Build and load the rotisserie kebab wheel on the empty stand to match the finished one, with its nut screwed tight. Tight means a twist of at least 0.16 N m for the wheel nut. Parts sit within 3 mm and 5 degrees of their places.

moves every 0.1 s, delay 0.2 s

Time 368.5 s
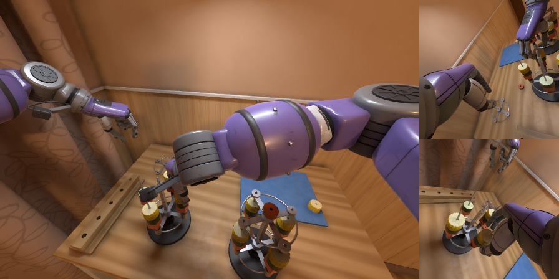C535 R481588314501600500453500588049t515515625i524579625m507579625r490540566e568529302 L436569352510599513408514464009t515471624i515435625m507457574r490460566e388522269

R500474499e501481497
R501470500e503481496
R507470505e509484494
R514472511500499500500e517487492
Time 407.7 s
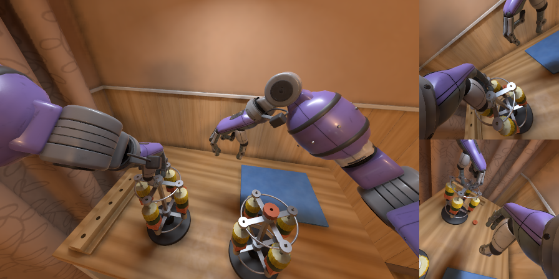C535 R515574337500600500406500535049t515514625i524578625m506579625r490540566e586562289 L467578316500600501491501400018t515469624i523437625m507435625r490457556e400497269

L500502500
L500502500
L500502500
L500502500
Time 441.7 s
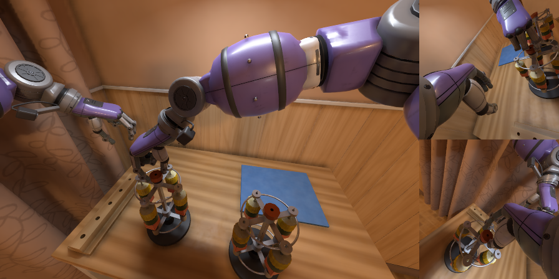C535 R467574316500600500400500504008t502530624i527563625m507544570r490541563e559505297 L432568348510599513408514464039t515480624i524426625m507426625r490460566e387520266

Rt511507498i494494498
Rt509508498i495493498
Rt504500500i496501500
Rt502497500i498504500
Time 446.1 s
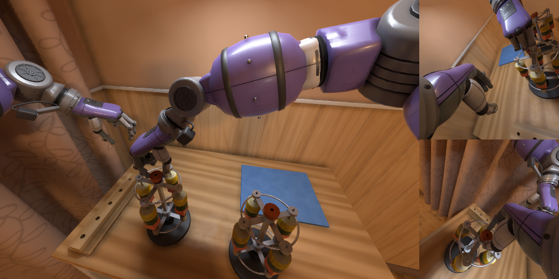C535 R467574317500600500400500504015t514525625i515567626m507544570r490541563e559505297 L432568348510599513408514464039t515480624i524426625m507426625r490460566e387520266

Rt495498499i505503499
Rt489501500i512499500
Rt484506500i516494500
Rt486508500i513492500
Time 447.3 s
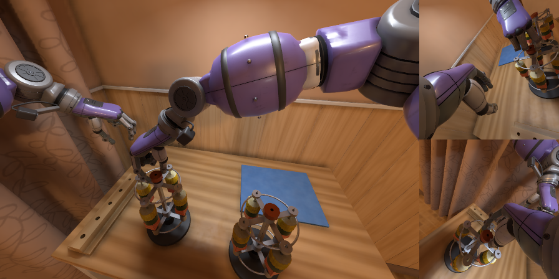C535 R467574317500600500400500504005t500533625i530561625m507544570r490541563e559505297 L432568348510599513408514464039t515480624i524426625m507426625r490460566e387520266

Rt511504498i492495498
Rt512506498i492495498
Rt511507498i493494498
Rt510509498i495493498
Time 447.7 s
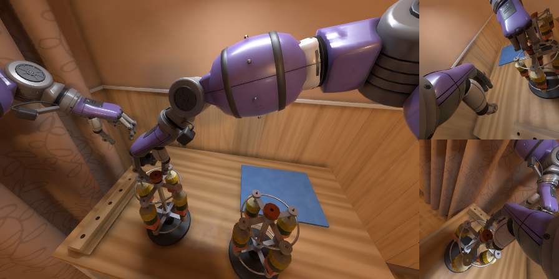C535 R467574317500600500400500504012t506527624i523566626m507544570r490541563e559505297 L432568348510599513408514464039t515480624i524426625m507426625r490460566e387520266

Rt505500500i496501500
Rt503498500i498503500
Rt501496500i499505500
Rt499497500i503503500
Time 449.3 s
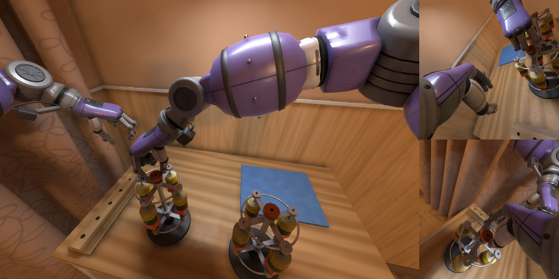C535 R467574316500600500400500504006t500532624i529562626m507544570r490541563e559505297 L432568348510599513408514464039t515480624i524426625m507426625r490460566e387520266

Rt512505498i493495497
Rt512507498i494494498
Rt510508498i494493498
Rt508509498
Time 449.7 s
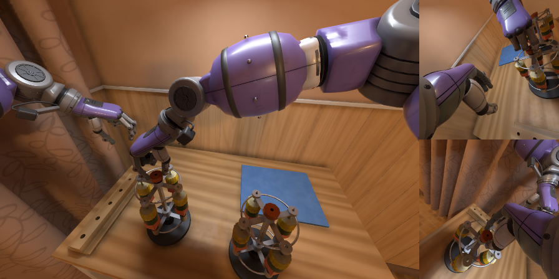C535 R467574317500600500400500504012t507527625i522566625m507544570r490541563e559505297 L432568348510599513408514464039t515480624i524426625m507426625r490460566e387520266

Rt503499500i497502500
Rt501496500i499504500
Rt500496500i501504500
Rt494498500i506502500
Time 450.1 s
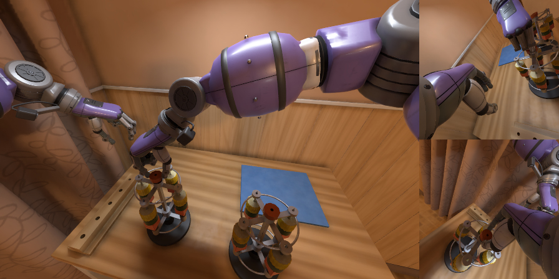C535 R467574317500600500400500504016t514525625i515569625m507544570r490541563e559505297 L432568348510599513408514464039t515480624i524426625m507426625r490460566e387520266

Rt487502500i512498500
Rt484507500i516494500
Rt488509499i512492499
Rt496509499i505492499
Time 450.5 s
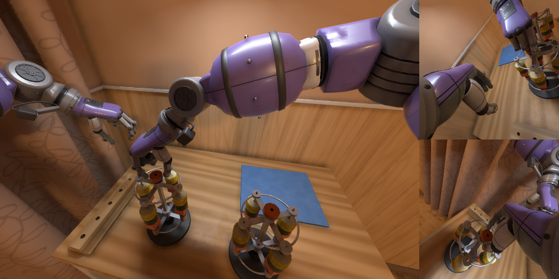C535 R467574317500600500400500504018t505523625i524570626m507544570r490541563e559505297 L432568348510599513408514464039t515480624i524426625m507426625r490460566e387520266

Rt503509500i497491499
Rt507509500i494491499
Rt508505500
hold
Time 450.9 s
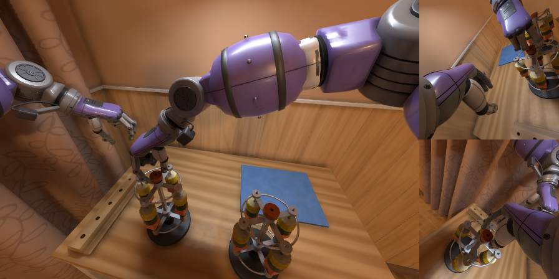C535 R467574317500600500400500504004t498533624i531561625m507544570r490541563e559505297 L432568348510599513408514464039t515480624i524426625m507426625r490460566e387520266

R500501500t509504500i495495498
Rt509504499i493496498
Rt511504499i492496498
Rt512505499i492496498
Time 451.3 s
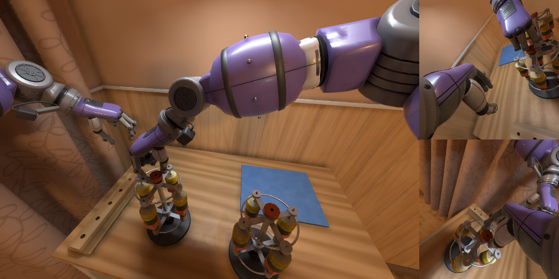C535 R467574317500600500400500504007t501531625i529562626m507544570r490541563e559505297 L432568348510599513408514464039t515480624i524426625m507426625r490460566e387520266

Rt512506498i493495497
Rt511508498i494494498
Rt510509498i496492498
Rt505500500i497501500
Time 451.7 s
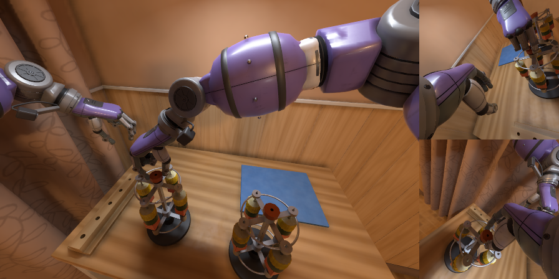C535 R467574317500600500400500504014t509526625i519567625m507544570r490541563e559505297 L432568348510599513408514464039t515480624i524426625m507426625r490460566e387520266

Rt502497500i498503500
Rt501496500i499504500
Rt497497500i503503500
Rt490500500i510500500
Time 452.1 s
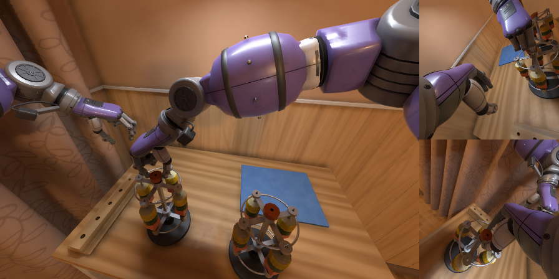C535 R467574317500600500400500504018t514524625i515570625m507544570r490541563e559505297 L432568348510599513408514464039t515480624i524426625m507426625r490460566e387520266

Rt484505500i515495500
Rt485509500i515492500
Rt493509499i508492499
Rt501509499i500492499
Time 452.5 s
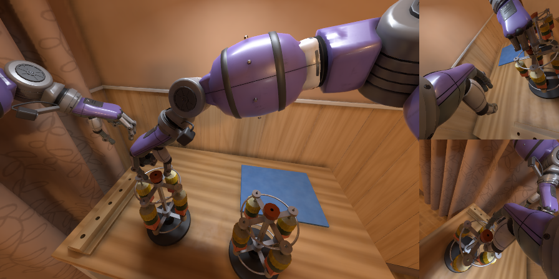C535 R467574316500600500400500504017t501524625i528569626m507544570r490541563e559505297 L432568348510599513408514464039t515480624i524426625m507426625r490460566e387520266

Rt507510499i495491498
Rt507508499i494491498
Rt507504500i496495499
Rt507503500i495495499
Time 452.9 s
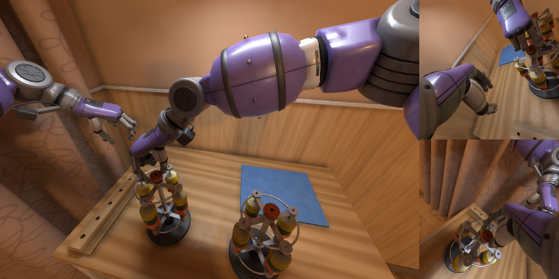C535 R467574316500600500400500504003t499534624i531560625m507544570r490541563e559505297 L432568348510599513408514464039t515480624i524426625m507426625r490460566e387520266

Rt508502500i494496498
Rt509502499i493496498
Rt511503499i493496498
Rt512504499i493496498
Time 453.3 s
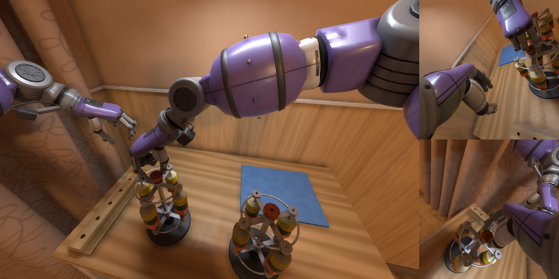C535 R467574316500600500400500504006t502532624i527562625m507544570r490541563e559505297 L432568348510599513408514464039t515480624i524426625m507426625r490460566e387520266

Rt511506498i493495498
Rt509507498i494494498
Rt507508498
Rt503497500i498503500
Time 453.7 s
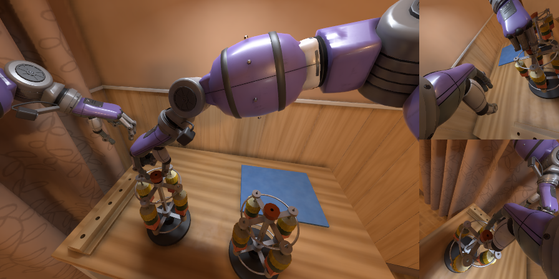C535 R467574317500600500400500504012t511528624i519566625m507544570r490541563e559505297 L432568348510599513408514464039t515480624i524426625m507426625r490460566e387520266

Rt501494500i499506500
Rt498495500i501505500
Rt492498500i507502500
Rt486503500i514497500
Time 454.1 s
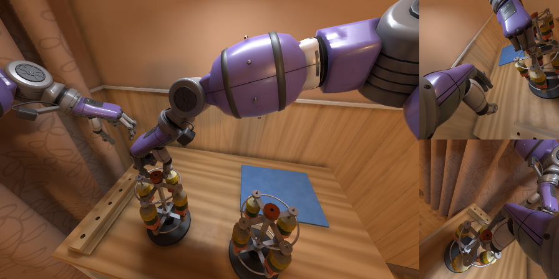C535 R467574316500600500400500504019t515523624i515571625m507544570r490541563e559505297 L432568348510599513408514464039t515480624i524426625m507426625r490460566e387520266

Rt484507500i516493500
Rt489509500i510491500
Rt497509500i502491500
Rt505510500i496491499
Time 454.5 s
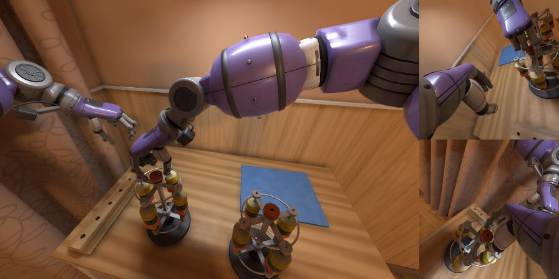C535 R467574317500600500400500504014t499526625i531567625m507544570r490541563e559505297 L432568348510599513408514464039t515480624i524426625m507426625r490460566e387520266

Rt508510499i495491498
Rt508505500i496494498
Rt508504500i495495498
Rt508504500i494495498
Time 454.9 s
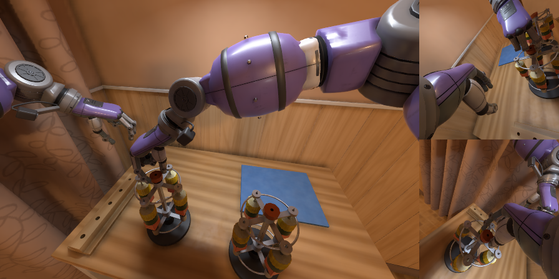C535 R467574317500600500400500504004t499534625i531561625m507544570r490541563e559505297 L432568348510599513408514464039t515480624i524426625m507426625r490460566e387520266

Rt510504499i494496498
Rt511504499i493496498
Rt512505498i492495498
Rt512506498i493494498
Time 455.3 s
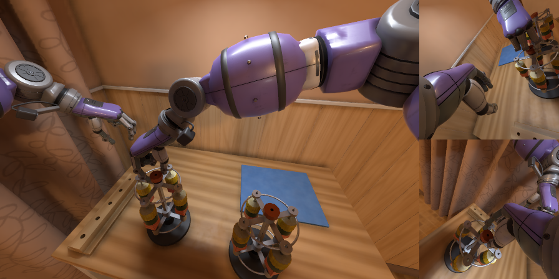C535 R467574316500600500400500504009t503530625i527564626m507544570r490541563e559505297 L432568348510599513408514464039t515480624i524426625m507426625r490460566e387520266

Rt511508498i494493498
Rt509509498i496493498
Rt504500500i497501500
Rt502497500i499504500
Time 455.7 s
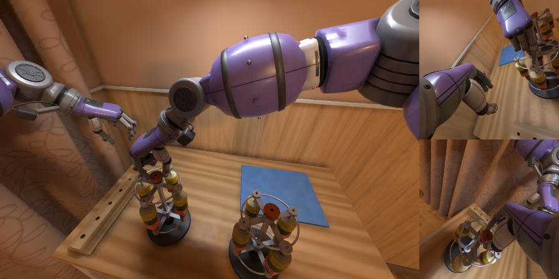C535 R467574317500600500400500504015t512525625i517567626m507544570r490541563e559505297 L432568348510599513408514464039t515480624i524426625m507426625r490460566e387520266

Rt501496499i500505499
Rt496498499i505503499
Rt488501500i511499500
Rt484506500i515494500
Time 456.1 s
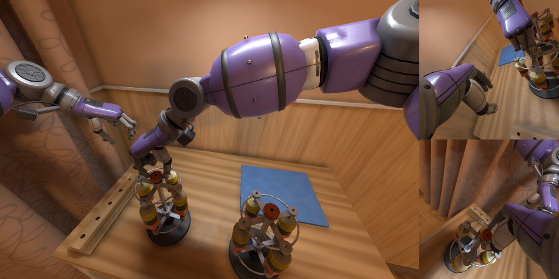C535 R467574316500600500400500504020t515522624i516571625m507544570r490541563e559505297 L432568348510599513408514464039t515480624i524426625m507426625r490460566e387520266

Rt486509500i513492500
Rt494509500i506492500
Rt502509499i498492499
Rt507510499i494491498
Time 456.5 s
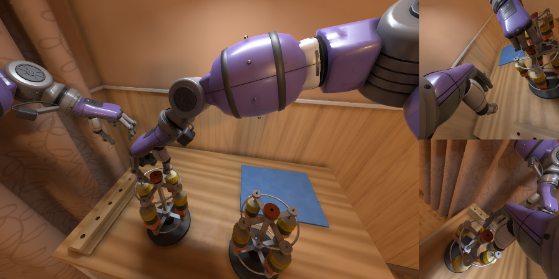C535 R467574316500600500400500504011t497528625i533565625m507544570r490541563e559505297 L432568348510599513408514464039t515480624i524426625m507426625r490460566e387520266

Rt508506500
Ri496495499
Rt507503500i495495499
Rt508503499i494496498
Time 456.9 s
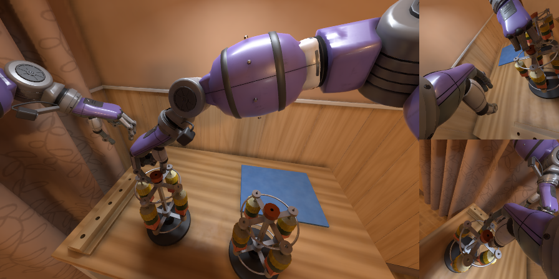C535 R467574316500600500400500504003t500534624i530561625m507544570r490541563e559505297 L432568348510599513408514464039t515480624i524426625m507426625r490460566e387520266

Rt510502499i493496498
Rt511503499i493496498
Rt511504498i493495498
Rt511506498i494494498
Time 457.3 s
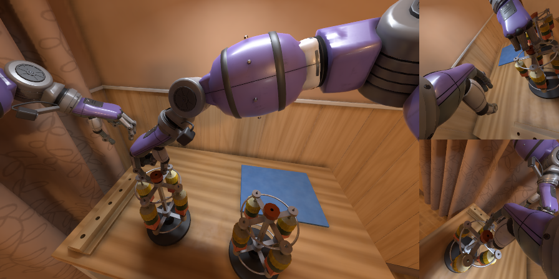C535 R467574316500600500400500504009t504530624i524564625m507544570r490541563e559505297 L432568348510599513408514464039t515480624i524426625m507426625r490460566e387520266

Rt509507498i495493498
Rt504499500i496501500
Rt502497500i498504500
Rt501495500i499506500
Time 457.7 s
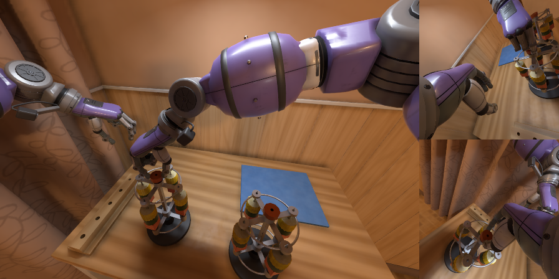C535 R467574317500600500400500504013t514527624i516566625m507544570r490541563e559505297 L432568348510599513408514464039t515480624i524426625m507426625r490460566e387520266

Rt498496500i503504500
Rt491499500i509501500
Rt485504500i514496500
Rt484508500i515492500
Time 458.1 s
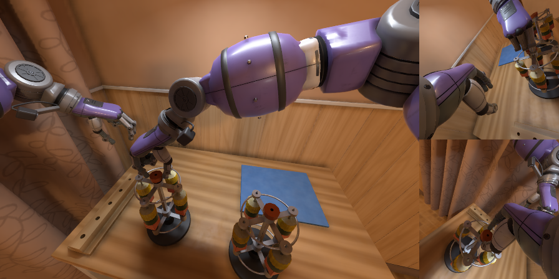C535 R467574317500600500400500504021t513522624i517572625m507544570r490541563e559505297 L432568348510599513408514464039t515480624i524426625m507426625r490460566e387520266

Rt491509500i509492500
Rt499509500i501492499
Rt506510499i496491498
Rt507509499i494491498
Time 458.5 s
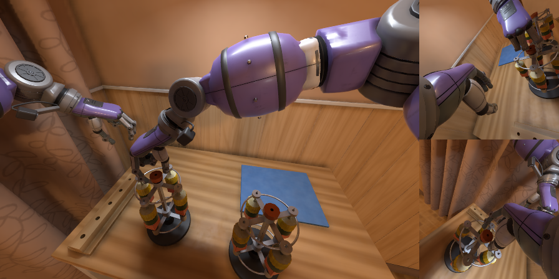C535 R467574317500600500400500504009t497530625i533564625m507544570r490541563e559505297 L432568348510599513408514464039t515480624i524426625m507426625r490460566e387520266

Rt507505500i495494499
Rt508504500
Rt509504500i494495498
Rt510504499i493496498
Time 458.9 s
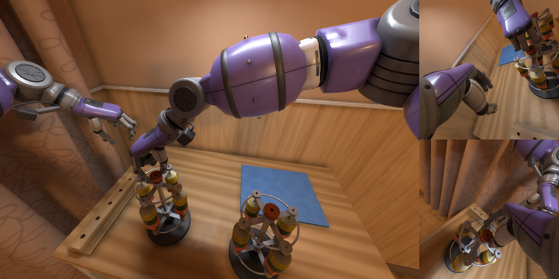C535 R467574316500600500400500504005t499533624i530561625m507544570r490541563e559505297 L432568348510599513408514464039t515480624i524426625m507426625r490460566e387520266

Rt511504499i492496498
Rt512505498i493495498
Rt512507498i494494498
Rt510508498i494493498
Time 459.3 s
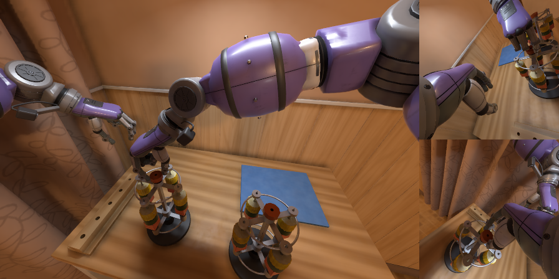C535 R467574316500600500400500504012t505528625i523565626m507544570r490541563e559505297 L432568348510599513408514464039t515480624i524426625m507426625r490460566e387520266

Rt508509498
Rt503499500i497502500
Rt502497500i499505500
R500500500t500497499i501505499
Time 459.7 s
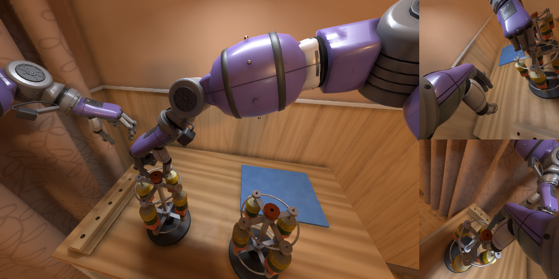C535 R467574317500600500400500504015t514525625i515567626m507544570r490541563e559505297 L432568348510599513408514464039t515480624i524426625m507426625r490460566e387520266

Rt494499499i506502499
Rt487502500i512498500
Rt484507500i516493500
Rt488509500i512492500
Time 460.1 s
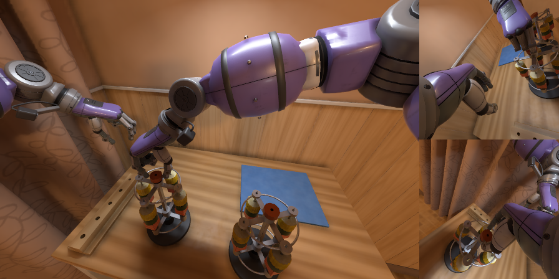C535 R467574317500600500400500504020t511522624i519571625m507544570r490541563e559505297 L432568348510599513408514464039t515480624i524426625m507426625r490460566e387520266

Rt496509500i505492500
Rt503509500i497492499
Rt507509499i494491498
Rt508505500
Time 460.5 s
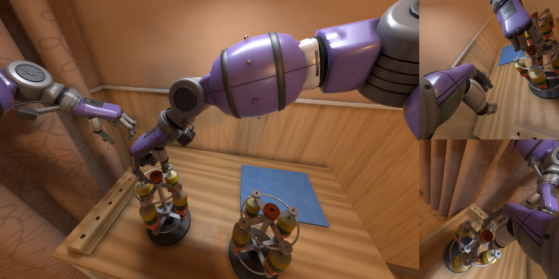C535 R467574317500600500400500504006t497532625i533562625m507544570r490541563e559505297 L432568348510599513408514464039t515480624i524426625m507426625r490460566e387520266

Ri495495499
Rt508503500
Rt509503499i494496498
Rt510503499i493496498
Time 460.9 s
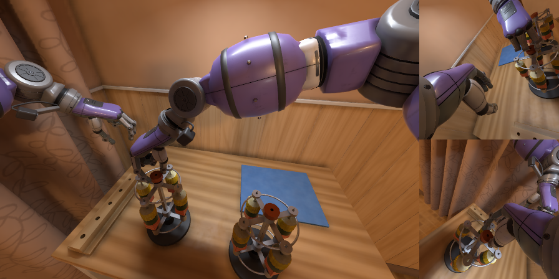C535 R467574317500600500400500504005t500533625i529561625m507544570r490541563e559505297 L432568348510599513408514464039t515480624i524426625m507426625r490460566e387520266

Rt511504499i492496498
Rt511505498i493495498
Rt511507498i494494498
Ri496493498
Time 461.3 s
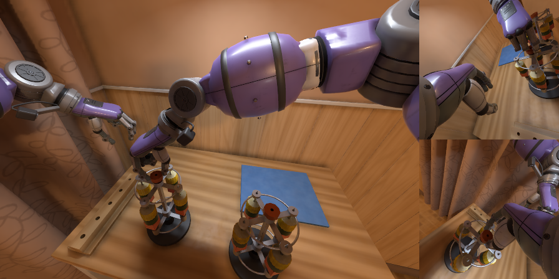C535 R467574317500600500400500504011t507528625i521565626m507544570r490541563e559506297 L432568348510599513408514464039t515480624i524426625m507426625r490460566e387520266

Rt504499500i496501500
Rt502496500i498504500
Rt501495500i499505500
Rt497497500i504503500
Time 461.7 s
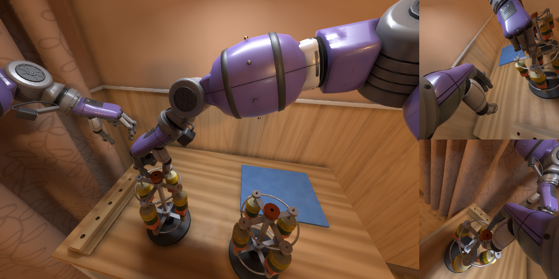C535 R467574317500600500400500504015t514526625i515568626m507544570r490541563e559506297 L432568348510599513408514464039t515480624i524426625m507426625r490460566e387520266

Rt490500500i511500500
Rt484505500i515495500
Rt485508500i514492500
Rt492509499i507492499
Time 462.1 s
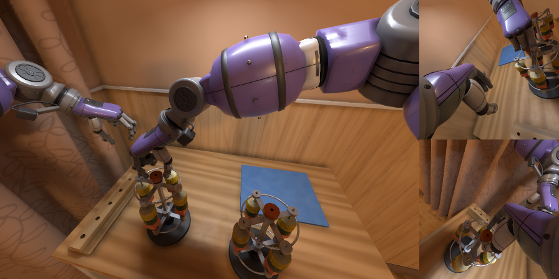C535 R467574317500600500400500504020t510522625i520571626m507544570r490541563e559505297 L432568348510599513408514464039t515480624i524426625m507426625r490460566e387520266

Rt501509499i500492499
Rt507510499i495491498
Rt507508499i494492498
Rt507505500i495494498
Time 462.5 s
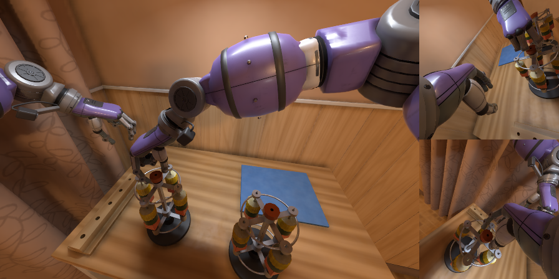C535 R467574317500600500400500504005t498533624i532561625m507544570r490541563e559505297 L432568348510599513408514464039t515480624i524426625m507426625r490460566e387520266

Rt508504500i495495498
Rt510503500i495495498
Rt511504499i494495498
Rt511504499i492495498
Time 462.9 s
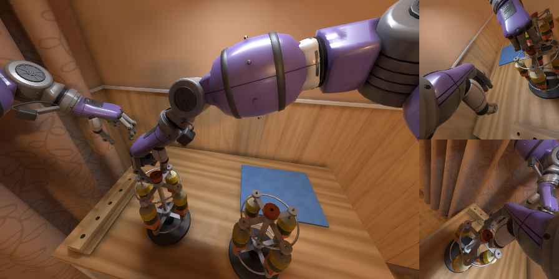C535 R467574317500600500400500504006t500532624i529562625m507544570r490541563e559505297 L432568348510599513408514464039t515480624i524426625m507426625r490460566e387520266

Rt512505498i492495498
Rt512507498i493494498
Rt510508498i495493498
Rt508509498i497492498
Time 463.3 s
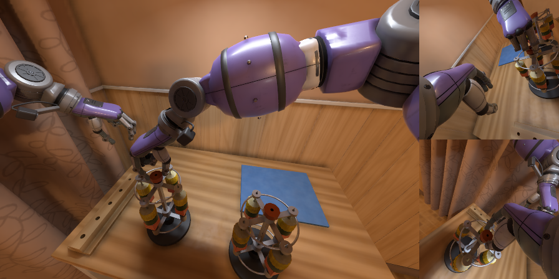C535 R467574317500600500400500504014t509526624i520566625m507544570r490541563e559506297 L432568348510599513408514464039t515480624i524426625m507426625r490460566e387520266

Rt503499500i498503500
Rt502496500i499505500
Rt499497500i501504500
Rt492499500i507501500
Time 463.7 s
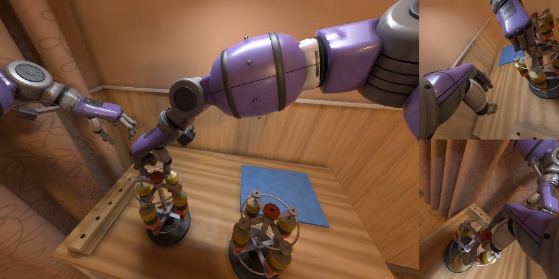C535 R467574317500600500400500504017t515524625i516569625m507544570r490541563e559505297 L432568348510599513408514464039t515480624i524426625m507426625r490460566e387520266

Rt485503500i513497500
Rt483507500i515493500
Rt489509500i510492500
Rt498509499i503492499
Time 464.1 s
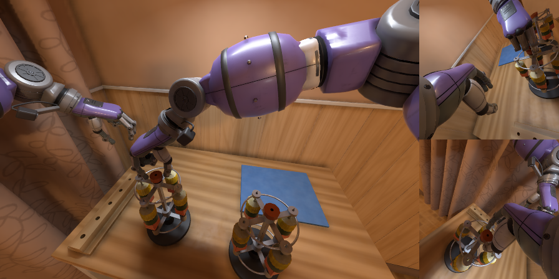C535 R467574317500600500400500504018t504524625i526570626m507544570r490541563e559505297 L432568348510599513408514464039t515480624i524426625m507426625r490460566e387520266

Rt506510499i497491498
Rt508509499i495491498
Rt508505500i495494499
Rt507504500
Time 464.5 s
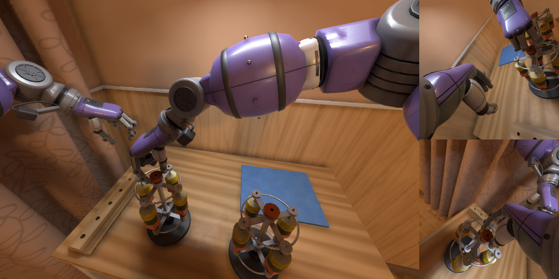C535 R467574317500600500400500504004t499533624i532561625m507544570r490541563e559505297 L432568348510599513408514464039t515480624i524426625m507426625r490460566e387520266

Rt508504500i495495498
Rt508504500i494495498
Rt509504499i494495498
Rt510505499i494495498
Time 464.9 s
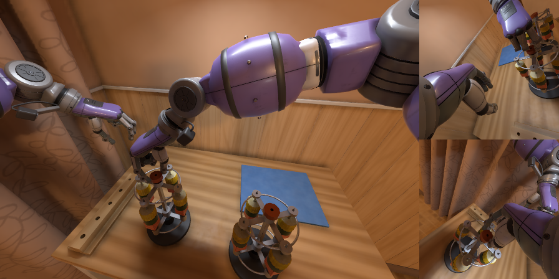C535 R467574317500600500400500504006t501531625i529562625m507544570r490541563e559506297 L432568348510599513408514464039t515480624i524426625m507426625r490460566e387520266

Rt510506499i494495498
Rt510507499i495494498
Rt508507498i496493498
Rt503499499i499501499
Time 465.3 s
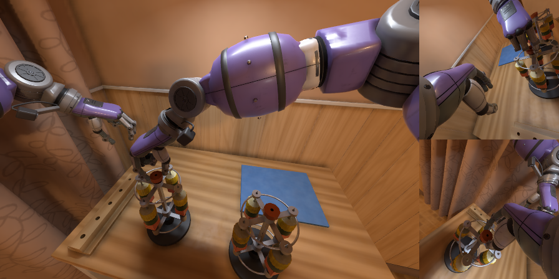C535 R467574317500600500400500504012t505528625i523565626m507544570r490541563e559506297 L432568348510599513408514464039t515480624i524426625m507426625r490460566e387520266

Rt500496499i500504499
Ri501504500
Rt496499500i504502500
Rt492502500i508498500
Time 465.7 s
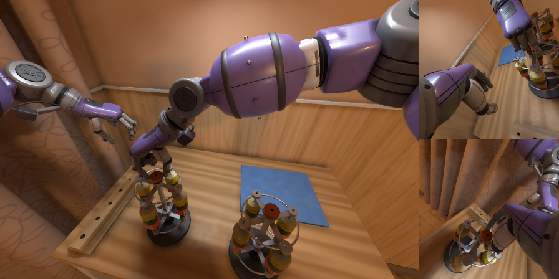C535 R467574317500600500400500504017t509524624i521569625m507544570r490541563e559505297 L432568348510599513408514464039t515480624i524426625m507426625r490460566e387520266

Rt489506500i510495500
Rt491507500i509494500
Rt497507500i504493500
Rt503508500i498492499
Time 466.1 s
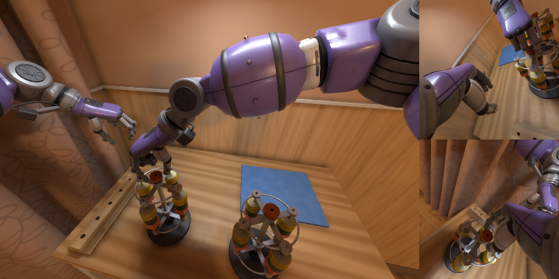C535 R467574317500600500400500504014t499527624i531567625m507544570r490541563e559505297 L432568348510599513408514464039t515480624i524426625m507426625r490460566e387520266

Rt507509500i494491499
Rt508506500
hold
Ri496494498
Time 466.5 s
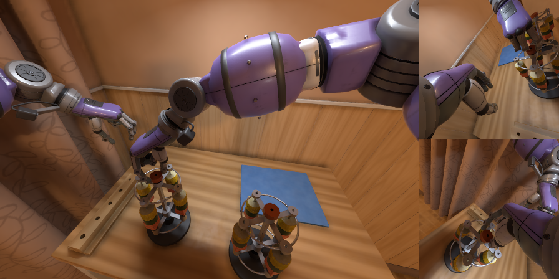C535 R467574317500600500400500504004t499533624i531561625m507544570r490541563e559505297 L432568348510599513408514464039t515480624i524426625m507426625r490460566e387520266

Ri496494498
Rt507505500
Ri496494498
Ri496494498
